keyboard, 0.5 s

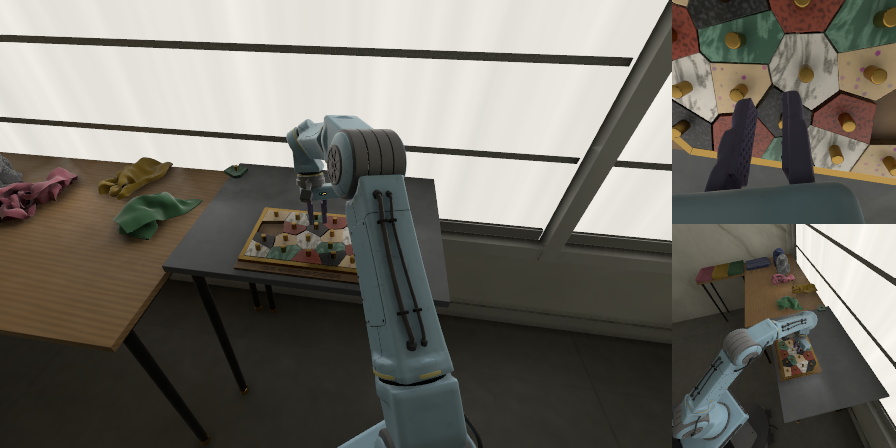R -56 528 648, 5 93 -35, -98 -1 -18, 21. Base. Head -27 40. Camera 1446, 0 64 77, 100 0 0

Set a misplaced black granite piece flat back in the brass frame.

> d74 f6 w35 k24 e45 j7
